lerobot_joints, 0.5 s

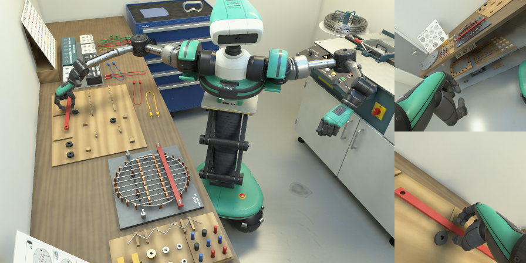R joints 97 117 -92 84 70 -54 37, 271 -783 38, 1 0 -100, 47 -88 1, 28, tips 15 26 124, 23 68 125, 6 68 126, -10 40 66, -21 39 59. L joints 74 112 -54 112 129 -71 -46, 370 421 164, 1 0 -100, -68 73 -1, 5, tips 18 -32 106, 18 -61 108, 6 -44 74, -10 -41 66, -22 -39 59. Torso joints 217. Base. Camera 1446 130 965, -76 -16 -63, -22 98 1
{"right_j1.pos": 96.8, "right_j2.pos": 116.9, "right_j3.pos": -92.3, "right_j4.pos": 84.2, "right_j5.pos": 70.1, "right_j6.pos": -54.0, "right_j7.pos": 37.2, "right_grip.pos": 29, "right_thumb_x.pos": 15.1, "right_thumb_y.pos": 25.6, "right_thumb_z.pos": 124.2, "right_index_x.pos": 23.5, "right_index_y.pos": 68.0, "right_index_z.pos": 125.2, "right_middle_x.pos": 6.5, "right_middle_y.pos": 68.5, "right_middle_z.pos": 125.5, "right_ring_x.pos": -9.9, "right_ring_y.pos": 40.0, "right_ring_z.pos": 65.8, "right_little_x.pos": -21.0, "right_little_y.pos": 39.3, "right_little_z.pos": 59.4, "left_j1.pos": 74.3, "left_j2.pos": 111.8, "left_j3.pos": -54.2, "left_j4.pos": 111.9, "left_j5.pos": 129.3, "left_j6.pos": -71.0, "left_j7.pos": -46.0, "left_grip.pos": 5, "left_thumb_x.pos": 17.8, "left_thumb_y.pos": -32.4, "left_thumb_z.pos": 106.0, "left_index_x.pos": 18.2, "left_index_y.pos": -61.4, "left_index_z.pos": 108.3, "left_middle_x.pos": 6.4, "left_middle_y.pos": -43.6, "left_middle_z.pos": 74.0, "left_ring_x.pos": -9.5, "left_ring_y.pos": -40.5, "left_ring_z.pos": 65.6, "left_little_x.pos": -21.5, "left_little_y.pos": -39.4, "left_little_z.pos": 59.2, "t1.pos": 216.7, "forward.pos": 0.0, "left.pos": 0.0, "turn_left.pos": 0.0}

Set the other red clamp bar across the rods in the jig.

{"right_j1.pos": 96.6, "right_j2.pos": 116.8, "right_j3.pos": -93.6, "right_j4.pos": 84.0, "right_j5.pos": 70.2, "right_j6.pos": -52.6, "right_j7.pos": 37.8, "right_grip.pos": 29, "right_thumb_x.pos": 15.2, "right_thumb_y.pos": 25.4, "right_thumb_z.pos": 124.2, "right_index_x.pos": 23.4, "right_index_y.pos": 68.1, "right_index_z.pos": 125.2, "right_middle_x.pos": 6.5, "right_middle_y.pos": 68.6, "right_middle_z.pos": 125.5, "right_ring_x.pos": -9.2, "right_ring_y.pos": 40.1, "right_ring_z.pos": 65.9, "right_little_x.pos": -20.7, "right_little_y.pos": 39.3, "right_little_z.pos": 59.5, "left_j1.pos": 74.3, "left_j2.pos": 111.8, "left_j3.pos": -54.2, "left_j4.pos": 111.9, "left_j5.pos": 129.3, "left_j6.pos": -71.0, "left_j7.pos": -46.1, "left_grip.pos": 6, "left_thumb_x.pos": 17.9, "left_thumb_y.pos": -31.7, "left_thumb_z.pos": 106.5, "left_index_x.pos": 18.2, "left_index_y.pos": -60.6, "left_index_z.pos": 108.3, "left_middle_x.pos": 6.4, "left_middle_y.pos": -43.5, "left_middle_z.pos": 74.1, "left_ring_x.pos": -9.6, "left_ring_y.pos": -40.2, "left_ring_z.pos": 65.3, "left_little_x.pos": -21.1, "left_little_y.pos": -39.7, "left_little_z.pos": 58.4, "t1.pos": 216.7, "forward.pos": 0.1, "left.pos": 0.0, "turn_left.pos": 0.0}
